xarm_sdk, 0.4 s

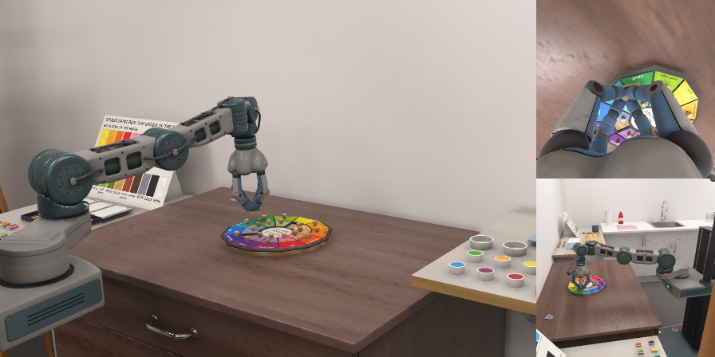R 750 -23 918, 5 -2 -100, -8 -100 1, 7, tips 0 -13 156, 13 0 156, 0 13 157, -13 0 156. Base. Camera -853 -1314 1508, 77 59 -25, 60 -80 -5
arm.set_servo_cartesian([750.4, -23.3, 918.1, 179.2, -3.2, -4.4])
arm.set_gripper_position(39)
arm.move_thumb(0.0, -13.3, 156.3)
arm.move_index(12.9, 0.0, 155.9)
arm.move_middle(0.0, 13.0, 156.6)
arm.move_ring(-13.5, 0.0, 156.4)
base.move(0.0, 0.0, 0.0)

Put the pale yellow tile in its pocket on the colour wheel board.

arm.set_servo_cartesian([766.0, -122.0, 912.4, 175.8, -4.2, 32.1])
arm.set_gripper_position(0)
arm.move_thumb(0.0, -6.0, 152.8)
arm.move_index(1.2, 0.0, 149.9)
arm.move_middle(0.0, 0.6, 150.0)
arm.move_ring(-1.7, 0.0, 150.3)
